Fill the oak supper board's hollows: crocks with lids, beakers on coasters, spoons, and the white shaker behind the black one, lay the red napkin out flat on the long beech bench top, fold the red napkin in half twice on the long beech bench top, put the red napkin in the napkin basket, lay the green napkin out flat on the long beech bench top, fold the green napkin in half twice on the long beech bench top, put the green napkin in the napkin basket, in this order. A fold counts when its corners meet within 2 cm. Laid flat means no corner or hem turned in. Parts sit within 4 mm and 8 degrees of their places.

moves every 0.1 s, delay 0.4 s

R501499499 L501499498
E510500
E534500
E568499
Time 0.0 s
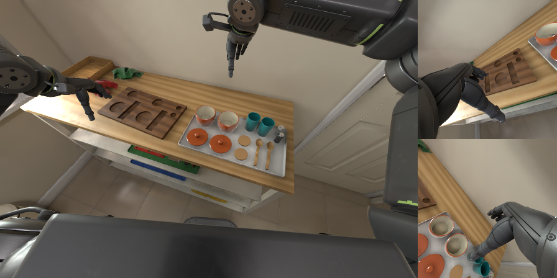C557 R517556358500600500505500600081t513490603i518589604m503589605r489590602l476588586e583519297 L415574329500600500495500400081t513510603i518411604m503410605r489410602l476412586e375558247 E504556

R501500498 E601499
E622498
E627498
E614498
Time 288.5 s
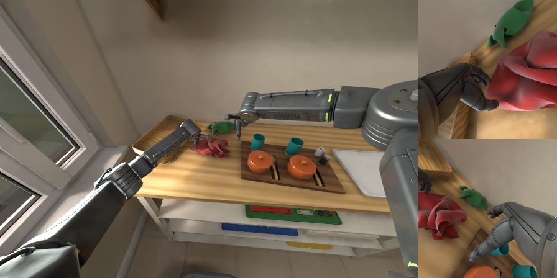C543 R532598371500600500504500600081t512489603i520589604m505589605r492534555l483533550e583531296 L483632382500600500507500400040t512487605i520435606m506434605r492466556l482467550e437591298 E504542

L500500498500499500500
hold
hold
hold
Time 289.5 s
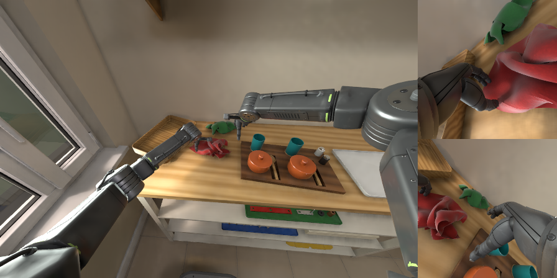C543 R532598371500600500504500600081t512489603i520589604m505589605r492534555l483533550e583531296 L483635382500600500508500400040t512487605i520435606m506434605r492466556l482467550e438592298 E504542

Lt501480496i499510498m500509498
Lt502481495i499511498m499510498r500500497
Lt501486496i499510498m499508498l501500498
L499502498t500494498m500505499r500500498
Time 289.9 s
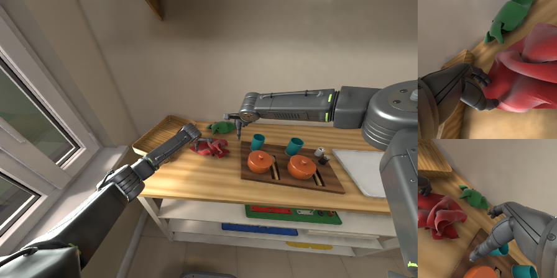C543 R532598372500600500504500600081t512489603i520589604m505589605r492534555l483533550e583531296 L483635382500600500508500400033t513482604i520437605m505437605r492466555l482467550e438592298 E504542

Lt500499500i500503500r500500498l501500498
Lt499513505i501495503m501497503r500500503l500500503
Lt499511504m500496502
L500503499t499501501i501498501m500501500r499499502l499500502
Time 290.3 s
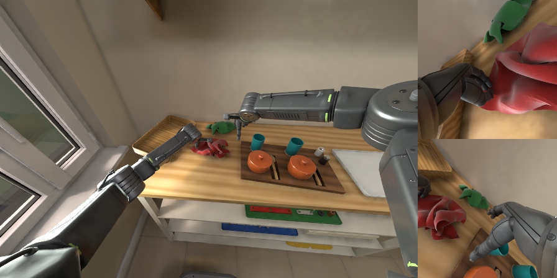C543 R532598372500600500504500600081t512489603i520589604m505589605r492534555l483533550e583531296 L483636382500600500508500400002t514463600i519449603m505448603r492466552l483467547e438592298 E504542

L500503499t499502501i501500501m500502501r499500501l500500501
Lt500495499m500502500
Lt502486495i499505499m500506498r500500498l500499498
Lt503476489i498510496m499510495l500500498
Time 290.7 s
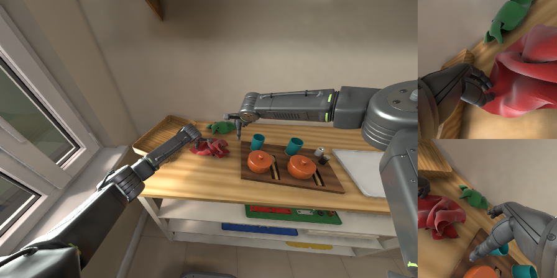C543 R533598372500600500504500600081t512489603i520589604m505589605r492534555l483533550e583531297 L483636382500600500508500400011t513471603i519449604m505447604r492466555l482467549e438592298 E504542

Lt503480490i499510496m499510495l501500498
L499501498t502486493i499508497m500507497r500500498l501500498
L500499499500500500500t499513506i501499502m501496504r500500503l500500502
Lt500505503i500499501m500497503r500500502
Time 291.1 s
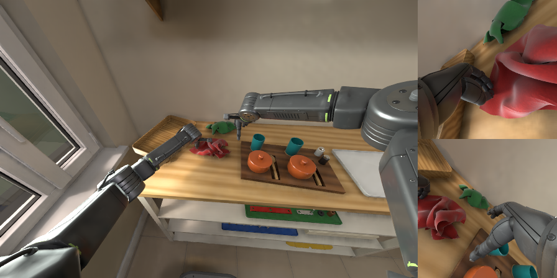C543 R532598372500600500504500600081t512489603i520589604m505589605r492534555l483533550e583531296 L483636382500600500508500400000t514459600i519453603m505453602r491466553l482467548e438592298 E504542

Lt501492497i499506498m499504499r500499500l500499500
Lt503478488i498511495m499511494r500500498l500500498
Lt503480489i498510496r500500498l501500498
Lt499511504i501498502m501496503r500500503l500501502
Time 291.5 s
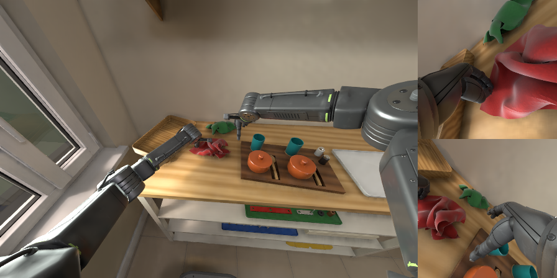C543 R532598372500600500504500600081t512489603i520589604m505589605r492534555l483533550e583531296 L483636382500600500508500400000t513463602i519453604m505453604r492466554l482467549e438592298 E504542

L500497498r500500502l500500501
L500495498t499514504i501494502m501491503r500500502l500500501
L500493498t500510501i501491501m500493501r500500501l500500501
L500492496501500500500t500503500i500496500m500498500
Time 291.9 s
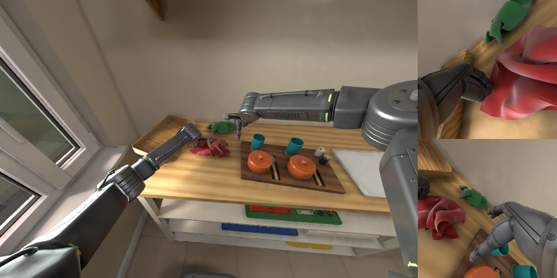C543 R532598372500600500504500600081t512489603i520589604m505589605r492534555l483533550e583531296 L483636382500600500508500400000t513459601i519454604m504457603r492466553l482467548e438592298 E504542

L501493493501499500500t500506500i500495500m500495500
L501495490502499500500t500503500i500499500m500498500
L502497490502498500500t500508500i500494500m500492500
L502498490502499500500t500502500i500499500m500498500
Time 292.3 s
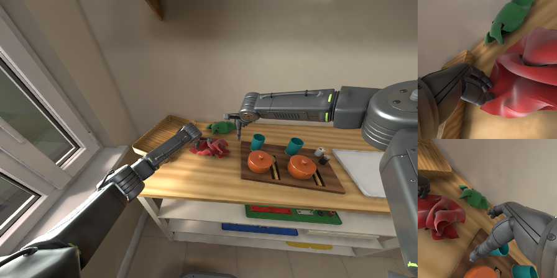C543 R532598371500600500504500600081t512489603i520589604m505589605r492534555l483533550e583531296 L483634382500600500508500400013t512473604i520447606m505448606r492466555l482467549e438592298 E504542

L502501492502499500500t500506500i500494500m500494500
L502503493t500510500i500490500m500490500
L501505495t500512500i500488500m500488500
L501505497
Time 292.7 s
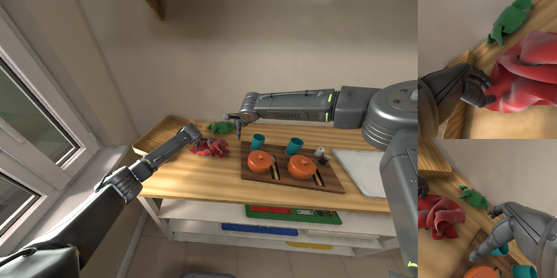C543 R533598371500600500504500600081t512489603i520589604m505589605r492534555l483533550e583531296 L484633379500600502509502400023t512478604i520443606m505443606r492466555l482467550e436593297 E504542

L500504498
hold
hold
hold
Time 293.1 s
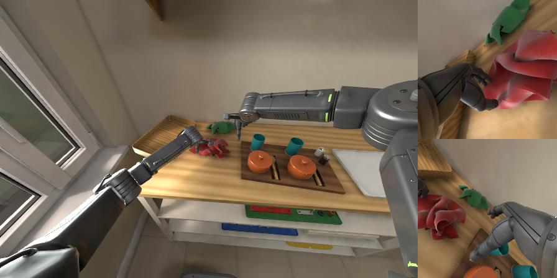C543 R532598371500600500504500600081t512489603i520589604m505589605r492534555l483533550e583531296 L484634378500600504510504401045t512489605i520431606m505431606r492466555l482467550e436595296 E504542

hold
hold
hold
L501499499
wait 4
L500500499
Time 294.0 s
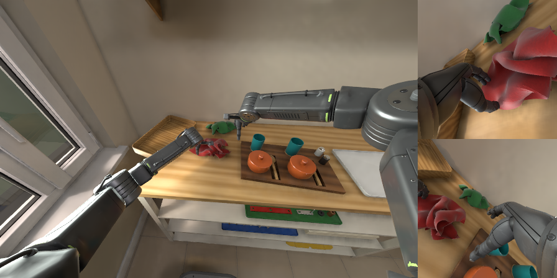C543 R532598371500600500504500600081t512489603i520589604m505589605r492534555l483533550e583531296 L484635378500600504510504401048t512491604i520430606m505430606r492466555l482467550e436595296 E504542

L500502499
L500503499
L500504499
Lt501501500
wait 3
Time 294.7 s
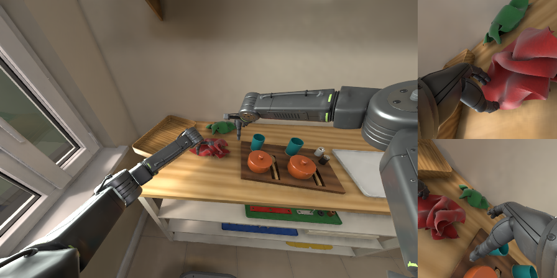C543 R532598372500600500504500600081t512489603i520589604m505589605r492534555l483533550e583531296 L485635378500600504509504401048t512491604i520430606m505430606r492466555l482467550e436595296 E504542

Lt502501501
hold
hold
Lt503501500
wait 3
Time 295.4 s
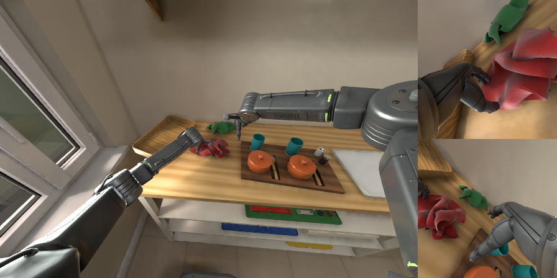C543 R532598372500600500504500600081t512489603i520589604m505589605r492534555l483533550e583531297 L485635378500600503509503400048t512491604i520430606m505430606r492466555l482467550e437595296 E504542

L500503498500499500500
L500503498499499499500
Lt503501501
Lt503500501m500501500
Lt501498500
Lt501490499i499504499m500505499r500500499l500500499
Lt502482497i499508499m500509498r500500497l501500498
Lt502478496i499511499m500511498
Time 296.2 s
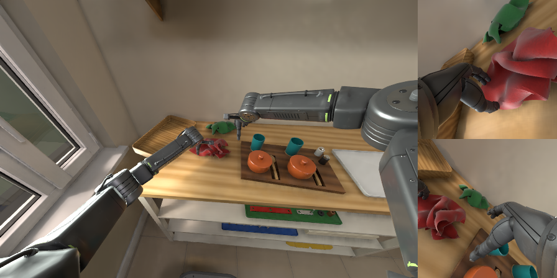C543 R533598372500600500504500600081t512489603i520589604m505589605r492534555l483533550e583531296 L485635378501600502510502401048t512491605i520430606m505430606r492466555l482467550e437595296 E504542

L499502500t502480496i500511499m500510498l501499498
L499502499t499512502i501497500m500496501r500500502l500500502
L500499499r500500502l500500501
Li501491501l500500501
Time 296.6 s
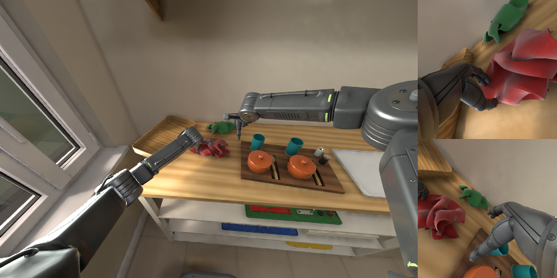C543 R532598372500600500504500600081t512489603i520589604m505589605r492534555l483533550e583531296 L485636378501600502510502401025t513476602i519437605m505439604r492466553l482467548e437595296 E504542

Lt500512502i500496501m500497501r500500501l500500501
Lt500509500i499500500
Lt500507500i500502500
hold
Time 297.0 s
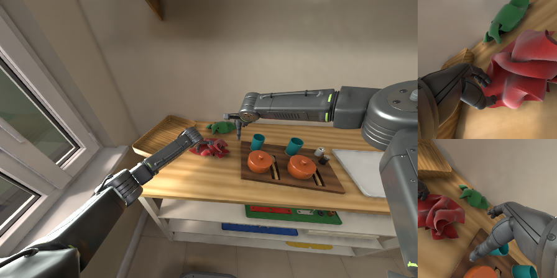C543 R532598372500600500504500600081t512489603i520589604m505589605r492534555l483533550e583531296 L485635378501600502510502401035t512483604i520434605m505436605r492466555l482467549e437595296 E504542

hold
hold
Lt500499500i500502500m500502500
L499502498t501495500i499503500
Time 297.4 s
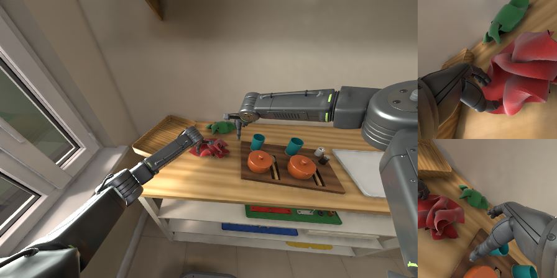C543 R532598372500600500504500600081t512489603i520589604m505589605r492534555l483533550e583531296 L485635378501600502510502401043t512490604i520435605m505434605r492466555l482467550e437595296 E504542

L499503498t501483498i499508499m500508498r500500498l500500499
Lt502473494i499513497m500512496l500500498
Lt502475494i499512497m500512496r500500497l501500498
L500503500t500510502i501494501m500494502r500500502l500500501
Lt499518504i501488502r500500502
L500499498i501485503
Lt499513502i501490501m500494501
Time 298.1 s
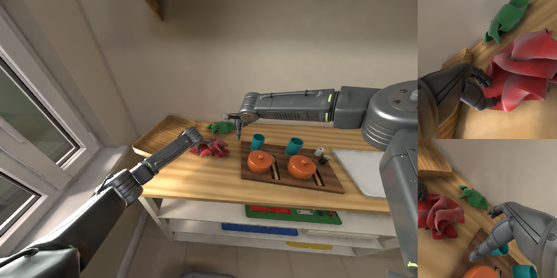C543 R532598372500600500504500600081t512489603i520589604m505589605r492534555l483533550e583531296 L485636378501600502510502401013t513471601i519446604m505445603r492466554l482467548e437595296 E504542

Lt499512502i500493501
L499501499t499511502m500496501
Lt499510501i500502500m500499500
Lt500509501i500505500m500501500
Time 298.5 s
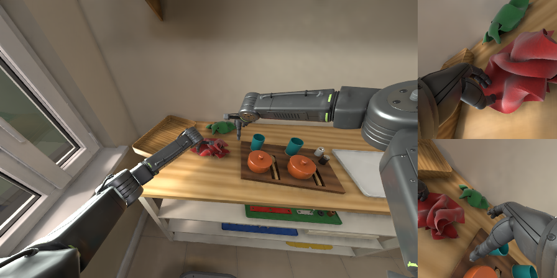C543 R532598372500600500504500600081t512489603i520589604m505589605r492534555l483533550e583531296 L485636378501600502510502401028t513478603i520437605m505439605r492466555l482467550e437595296 E504542

hold
Lt500505500
Lt500503500m500501500
Lt500503500i500503500m500501500
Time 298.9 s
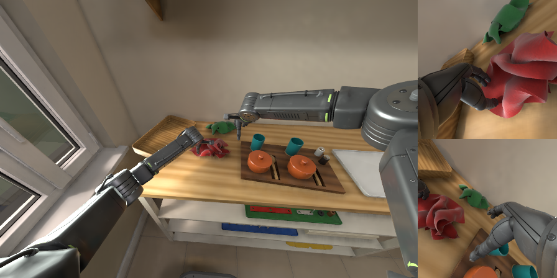C543 R532598372500600500504500600081t512489603i520589604m505589605r492534555l483533550e583531296 L485635378501600502510502401039t512486605i520433606m505435605r492466555l482467550e437595296 E504542

Lt500496500i500507500m500505500
Lt500495500i500507500m500505500
Li500507500m500505500
Lt501494500i500508500m500505500
L499503500i500508500m500505500
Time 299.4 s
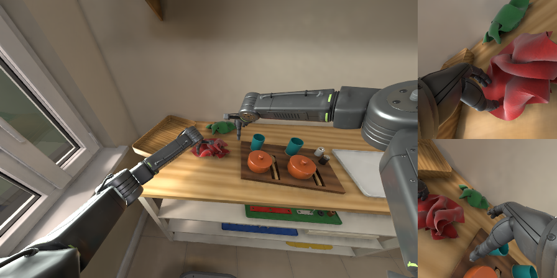C543 R532598372500600500504500600081t512489603i520589604m505589605r492534555l483533550e583531296 L485635378501600502510502401038t512488605i520438606m505437605r492466555l482467550e437595296 E504542

Lt501493500i500508499m500505500
Lt500493500i500508499m500505500
L499504499t500492499i500507499m500505500
Lt500491500i500506500m500505500
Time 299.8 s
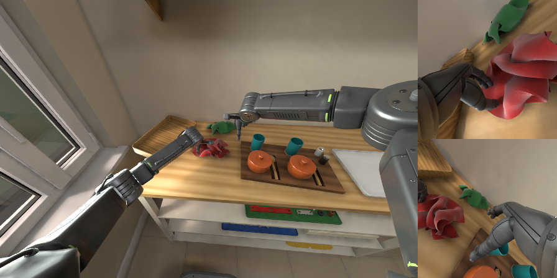C543 R532598372500600500504500600081t512489603i520589604m505589605r492534555l483533550e583531297 L485635378501600502510502401027t512486605i520448606m505444605r492466555l482467550e437595296 E504542

Lt501492500i500505499m500505500
Lt501492500i499505499m500505500
L499504500t501497499m500505500
Lm500506500
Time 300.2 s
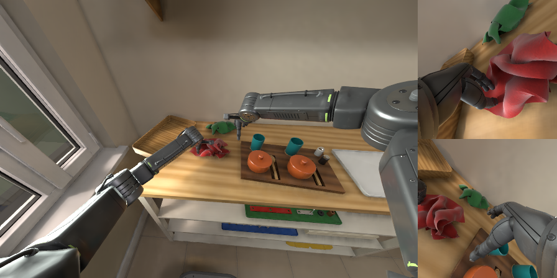C543 R532598372500600500504500600081t512489603i520589604m505589605r492534555l483533550e583531297 L485635378501600502510502401015t512481605i520457605m505450605r492466555l482467550e437595296 E504542

Lm500506499
Lt501496499i500498501m500501499
Lt501490498i499500500m500501498
Lt502486497i499503499m500502498r500500498l501500498
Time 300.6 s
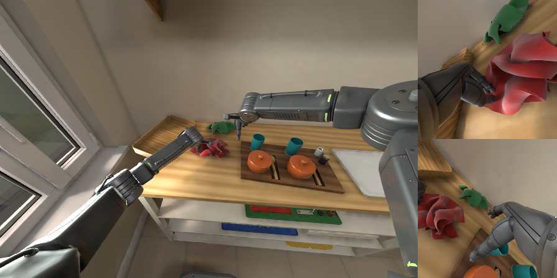C543 R532598372500600500504500600081t512489603i520589604m505589605r492534555l483533550e583531297 L485635378501600502510502401005t512477605i519462604m505456606r492466555l482467550e437595297 E504542

Lt501487497
Lt500502501i501500500m500499501r500500501l500500501
Lt500500502m500501502
hold
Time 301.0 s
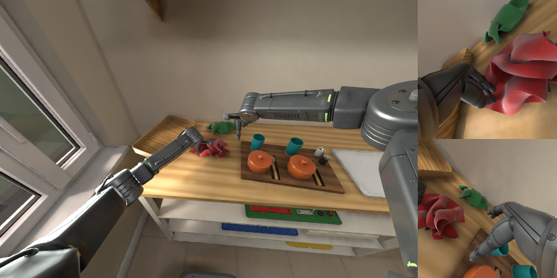C543 R532598372500600500504500600081t512489603i520589604m505589605r492534555l483533550e583531297 L485635378501600502510502401000t512473603i519462604m505460604r492466555l482467550e437595296 E504542

Lt500498501
L499501499t500496500
L499500499t500495500
L499498499t500495500
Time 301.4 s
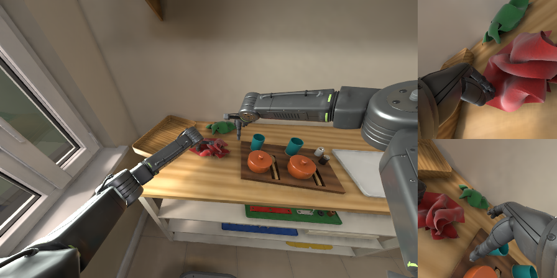C543 R532598372500600500504500600081t512489603i520589604m505589605r492534555l483533550e583531296 L485635378501600502510502401000t513469604i520462604m505461605r492466555l482467550e437595296 E504542

L499496499t500497500i500496501m500494500
L499494499t500504499i500490501m500488500
L500492499t500501499i500494501m500497500
L500492498500500501500t500503499i500492501m500496500
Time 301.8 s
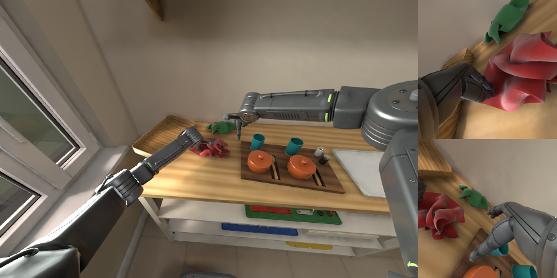C543 R532598372500600500504500600081t512489603i520589604m505589605r492534555l483533550e583531296 L485635378501600502510502401000t513467605i520461604m505461606r492466556l482467550e437595296 E504542

L500493498499501501500t500507500i500491500m500493500
L500495498t500512500i500486500m500486500
Lt500516500i500486499m500483500
L500498499500500500500t500518500i500483500m500483500
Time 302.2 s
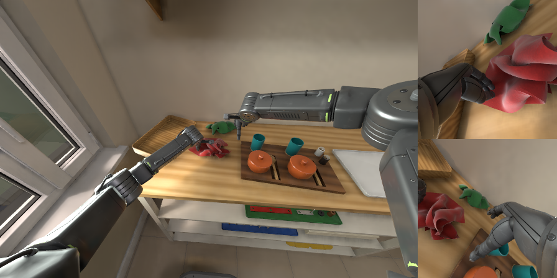C543 R532598371500600500504500600081t512489603i520589604m505589605r492534555l483533550e583531296 L485633378501600502510502401002t513468604i520453606m506454606r492466556l482467550e436594296 E504542

L500499499t500518500i500483500m500483500
Lt500517500i500483500m500483500
hold
hold
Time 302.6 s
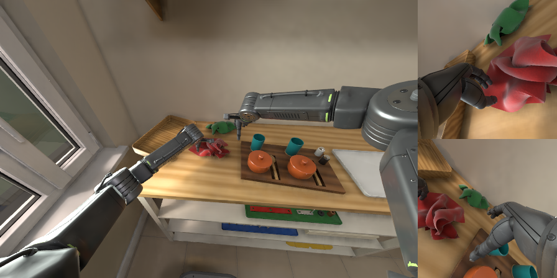C543 R532598371500600500504500600081t512489603i520589604m505589605r492534555l483533550e583531296 L485632378500600501509501400036t513485605i520436606m506436606r492466556l482467550e436594296 E504542

hold
Lt500501500
hold
hold
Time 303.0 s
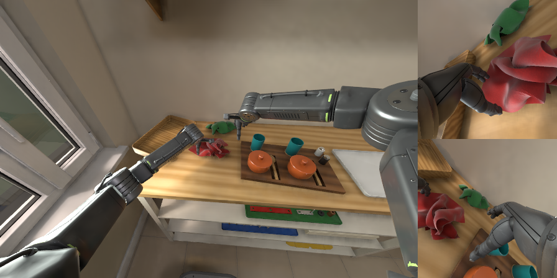C543 R532598371500600500504500600081t512489603i520589604m505589605r492534555l483533550e583531296 L485632378500600501510501400070t513502605i520419606m506419606r492466556l482467550e437594296 E504542

L501500501
L502501503
L502502505
L503503505
L502504504
L501505502
L500504501
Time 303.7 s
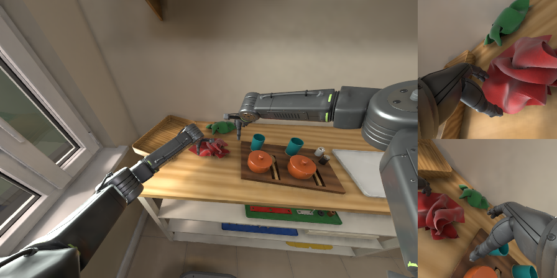C543 R532598371500600500504500600081t512489603i520589604m505589605r492534555l483533550e583531296 L485633379500600501510501400071t512502605i520419606m506419606r492466556l482467550e438594297 E504542

hold
hold
hold
hold
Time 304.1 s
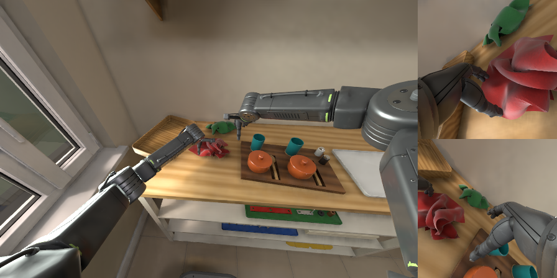C543 R532598371500600500504500600081t512489603i520589604m505589605r492534555l483533550e583531296 L486634380500600501510501400071t512502605i520419606m506419606r492466556l482467550e439593297 E504542

L500500498
L500502498
L500504499
L499505499
L499506499
hold
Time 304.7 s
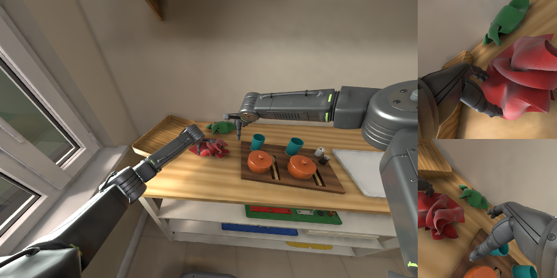C543 R532598371500600500504500600081t512489603i520589604m505589605r492534555l483533550e583531296 L486635380500600501510501400071t512502605i520419606m506419606r492466556l482467550e439594297 E504542

hold
hold
L500505499t500499500
Lm499500500
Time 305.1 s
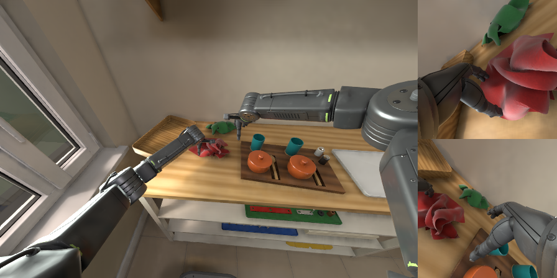C543 R532598372500600500504500600081t512489603i520589604m505589605r492534555l483533550e583531297 L486636381500600502510502400071t513503604i520419606m506419605r492466556l482467550e440594298 E504542

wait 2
L499504499499500500500
hold
Li500501500m500501501
Lt501490501i500503500m500505500r500500499l500500499
Lt501480501i499508501m500510500r500500497l501500498
Lt501474500i499511501m500513500
Lt502469497i499514500m500514499l501500498
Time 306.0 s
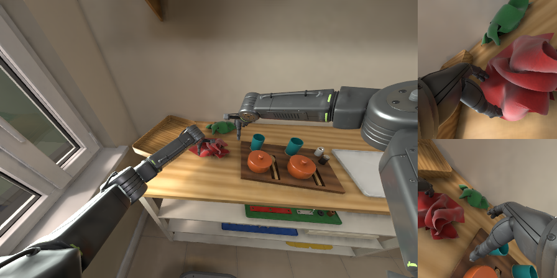C543 R532598372500600500504500600081t512489603i520589604m505589605r492534555l483533550e583531297 L486636381500600501510501400071t512503604i520420606m505419605r492466556l482467550e440594298 E504542

Lt502475496i500512499m500510499r500500498l500500498
L499505499t502482495i500514498m500512498r500500498
Lt500495498m500509499r500500498l500500498
L500503497t500501500m500505500
L500503497t499510502i500501500m500497501r500500501l500500501
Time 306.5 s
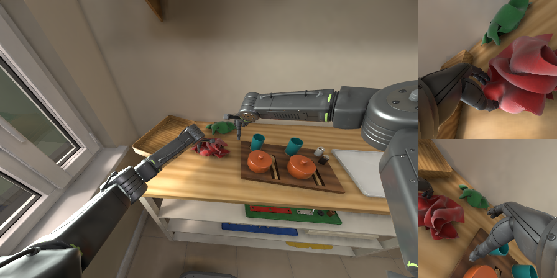C543 R532598372500600500504500600081t512489603i520589604m505589605r492534555l483533550e583531297 L486635381500600501510501400033t513477604i519430606m505434604r492466553l483467548e440594298 E504542

Lt499518503i500494501m500490502l500500503
Lt499519503i500492501m500488502r500500502
Lt499515502i501491501r500500502
Lt500512501i501492500m500494501l500500502
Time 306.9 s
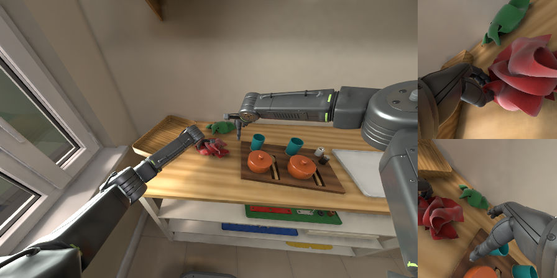C543 R532598372500600500504500600081t512489603i520589604m505589605r492534555l483533550e583531296 L486636381500600501510501400015t514469601i519440604m505444603r492466551l482467546e440594297 E504542

Lt500510500m500496500r500500502
Lt500509500
Lt500507500i500501500
Li500502500m500497501r500500501
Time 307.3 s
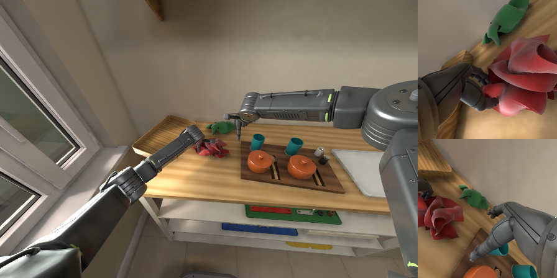C543 R532598372500600500504500600081t512489603i520589604m505589605r492534555l483533550e583531297 L486635381500600501510501400041t513485604i520432605m505433605r492467553l482467549e440594298 E504542

Li500503500
Lt500501500i500501500m500498501
Lt501493500i500503500m500502500r500500499l500500499
Lt501487500i499505500m500505500r500500498l500500498
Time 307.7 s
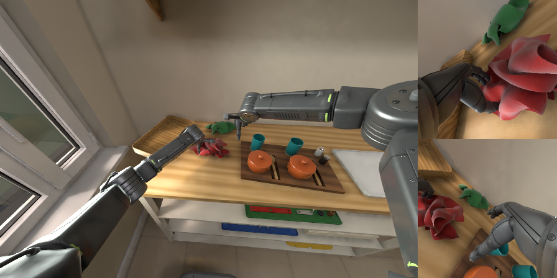C543 R532598372500600500504500600081t512489603i520589604m505589605r492534555l483533550e583531296 L486635380500600501510501400050t512493604i520429605m505431605r492467555l482467550e440594298 E504542

Lt501484499i499506500m500506499r500500497l501500498
Lt501487499l501500498
Lt501492499i500504500m500504500r500500498l501499498
Lt500498500r500500498l500500498
Lt500501501r500500498l500500498
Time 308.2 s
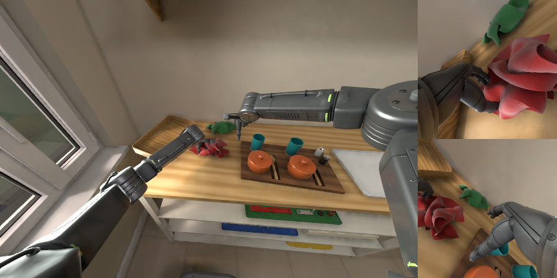C543 R532598372500600500504500600081t512489603i520589604m505589605r492534555l483533550e583531297 L486635380500600500510500400039t512486604i520434605m505435604r492467554l482467548e440594298 E504542

Lr500499499l500499499
Ll500499500
Li500502500r499499501l500500501
hold
Lt500503500r500500502l500500501
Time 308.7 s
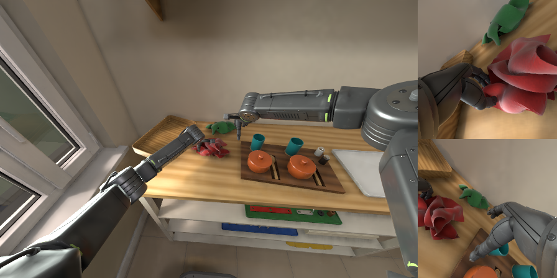C543 R532598372500600500504500600081t512489603i520589604m505589605r492534555l483533550e583531297 L486635380500600501510501400029t513479604i520437605m505439604r492466551l482466546e440594298 E504542

Ll500501502
Lm500500501r500501503l500501502
L499504498499500500500i501500500m500499501r500500503l500501503
Lt500499501i500504500m500504501
hold
Lt499498500i500504500m500504500
L500504499t499496500i500505500m500505500
L500503499i500509500
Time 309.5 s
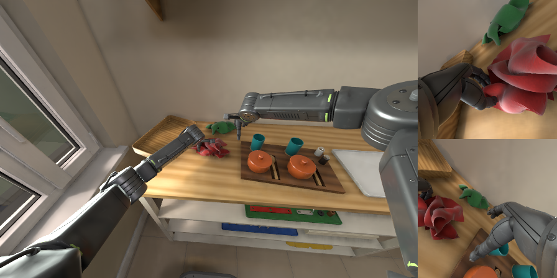C543 R532598372500600500504500600081t512489603i520589604m505589605r492534555l483533550e583531296 L486635380500600501510501400029t513480604i520437605m505439605r492466555l482467549e440594298 E504542

Li500504500m500504500
Lt500496500i500505500m500504500
L499504498t500496500i500505500m500504500
Lt500496500m500504500
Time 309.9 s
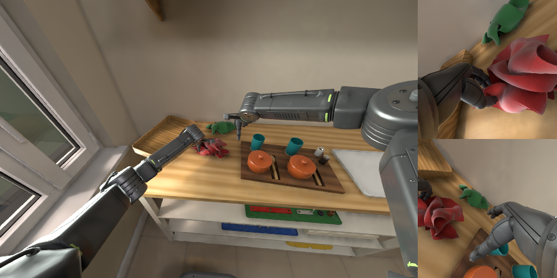C543 R532598372500600500504500600081t512489603i520589604m505589605r492534555l483533550e583531297 L486635381500600500510500400022t513478604i520443605m505445605r492466555l482467550e440594298 E504542

Lt500495500i500505500m500504500
Lt500495500i500506500m500504500
L500504499t500495500i500506500m500504500
Lt500495500i500506500m500505500
